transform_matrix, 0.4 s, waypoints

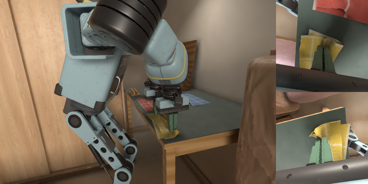R 327 -273 798, 1 0 -100, -94 -34 -1, 2. L 271 -118 797, 0 -1 -100, 94 34 0, 2. Base. Camera 270 -787 1073, -12 96 -24, 99 11 -6
right matrix: 0.344 -0.939 0.008 0.327 -0.939 -0.344 0.003 -0.273 0.000 -0.009 -1.000 0.798; gripper: 0.002
left matrix: -0.344 0.939 -0.001 0.271 0.939 0.344 -0.005 -0.118 -0.005 -0.003 -1.000 0.797; gripper: 0.002
base: 0.000 0.000 0.000

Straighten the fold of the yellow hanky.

right matrix: 0.346 -0.938 0.001 0.323 -0.938 -0.346 -0.003 -0.275 0.003 0.000 -1.000 0.794; gripper: 0.017
left matrix: -0.343 0.939 0.003 0.267 0.939 0.343 -0.002 -0.120 -0.003 0.002 -1.000 0.793; gripper: 0.010
